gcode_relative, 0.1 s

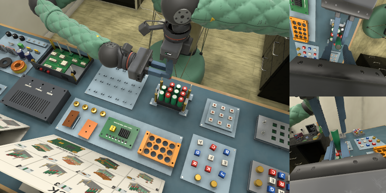R 721 128 156, -1 100 0, 100 1 1, 17. L 721 136 197, 1 0 -100, -100 0 -1, 32. Base. Camera 1134 222 698, -47 -21 -86, -38 93 -1

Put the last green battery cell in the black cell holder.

T1 G91 G1 X0.0 Y0.0 Z0.0 A0.0 B0.0 C0.0 S0.0
